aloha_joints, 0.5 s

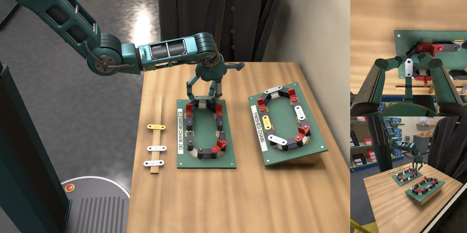R joints -7 24 72 32 -70 125, 558 112 59, 3 0 -100, -54 -84 -2, 43, tips 0 -15 153, 14 8 154, -51 29 153. Torso joints 805. Base. Camera 398 -681 752, 4 71 -70, 100 -5 1
[-0.118, 0.424, 1.265, 0.556, -1.226, 2.180, 0.29, 0.000, -0.015, 0.153, 0.014, 0.008, 0.154, -0.051, 0.029, 0.153, 0.805, 0.000, 0.000, 0.000]

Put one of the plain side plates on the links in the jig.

[-0.124, 0.422, 1.257, 0.549, -1.219, 2.175, 0.19, 0.000, -0.012, 0.152, 0.011, 0.006, 0.152, -0.048, 0.028, 0.153, 0.805, 0.000, 0.000, 0.000]
